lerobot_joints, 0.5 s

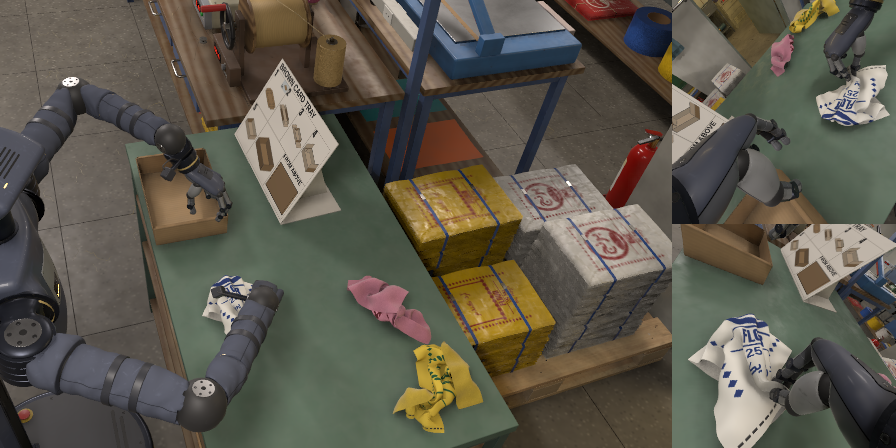R joints 85 38 -100 92 99 -39 -11, 555 -61 879, -8 9 -99, 50 87 4, 0, tips 18 34 125, 23 50 126, 7 48 126, -10 43 56, -22 42 51. L joints 94 62 -88 118 80 -64 36, 498 194 993, -12 -5 -99, -90 42 9, 50, tips 15 -14 124, 24 -80 126, 6 -80 125, -10 -40 66, -21 -39 60. Torso joints 662. Base. Camera 226 -1037 2270, 33 62 -72, 93 -36 11
{"right_j1.pos": 85.4, "right_j2.pos": 38.0, "right_j3.pos": -100.3, "right_j4.pos": 92.1, "right_j5.pos": 99.5, "right_j6.pos": -38.7, "right_j7.pos": -11.0, "right_grip.pos": 0, "right_thumb_x.pos": 17.8, "right_thumb_y.pos": 33.8, "right_thumb_z.pos": 125.2, "right_index_x.pos": 22.8, "right_index_y.pos": 49.9, "right_index_z.pos": 125.6, "right_middle_x.pos": 6.7, "right_middle_y.pos": 47.8, "right_middle_z.pos": 125.6, "right_ring_x.pos": -10.1, "right_ring_y.pos": 42.6, "right_ring_z.pos": 55.6, "right_little_x.pos": -21.9, "right_little_y.pos": 41.9, "right_little_z.pos": 50.7, "left_j1.pos": 93.7, "left_j2.pos": 61.7, "left_j3.pos": -88.5, "left_j4.pos": 117.7, "left_j5.pos": 80.3, "left_j6.pos": -63.9, "left_j7.pos": 35.7, "left_grip.pos": 52, "left_thumb_x.pos": 14.9, "left_thumb_y.pos": -14.4, "left_thumb_z.pos": 124.1, "left_index_x.pos": 24.1, "left_index_y.pos": -79.6, "left_index_z.pos": 125.6, "left_middle_x.pos": 6.3, "left_middle_y.pos": -79.5, "left_middle_z.pos": 125.4, "left_ring_x.pos": -9.7, "left_ring_y.pos": -40.2, "left_ring_z.pos": 66.3, "left_little_x.pos": -21.3, "left_little_y.pos": -38.9, "left_little_z.pos": 59.7, "t1.pos": 662.1, "forward.pos": 0.0, "left.pos": 0.0, "turn_left.pos": 0.0}

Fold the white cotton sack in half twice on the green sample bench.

{"right_j1.pos": 80.0, "right_j2.pos": 30.7, "right_j3.pos": -90.9, "right_j4.pos": 76.6, "right_j5.pos": 113.8, "right_j6.pos": -54.3, "right_j7.pos": -46.4, "right_grip.pos": 0, "right_thumb_x.pos": 17.4, "right_thumb_y.pos": 60.8, "right_thumb_z.pos": 114.1, "right_index_x.pos": 20.5, "right_index_y.pos": 37.5, "right_index_z.pos": 119.9, "right_middle_x.pos": 4.6, "right_middle_y.pos": 35.9, "right_middle_z.pos": 118.7, "right_ring_x.pos": -10.2, "right_ring_y.pos": 42.9, "right_ring_z.pos": 55.3, "right_little_x.pos": -21.3, "right_little_y.pos": 41.0, "right_little_z.pos": 51.4, "left_j1.pos": 93.7, "left_j2.pos": 61.7, "left_j3.pos": -88.5, "left_j4.pos": 117.6, "left_j5.pos": 80.3, "left_j6.pos": -63.9, "left_j7.pos": 35.7, "left_grip.pos": 53, "left_thumb_x.pos": 14.8, "left_thumb_y.pos": -14.5, "left_thumb_z.pos": 124.1, "left_index_x.pos": 24.0, "left_index_y.pos": -79.2, "left_index_z.pos": 125.4, "left_middle_x.pos": 6.0, "left_middle_y.pos": -79.5, "left_middle_z.pos": 124.9, "left_ring_x.pos": -9.7, "left_ring_y.pos": -40.2, "left_ring_z.pos": 66.4, "left_little_x.pos": -20.9, "left_little_y.pos": -38.8, "left_little_z.pos": 59.1, "t1.pos": 662.1, "forward.pos": 0.0, "left.pos": 0.0, "turn_left.pos": 0.0}
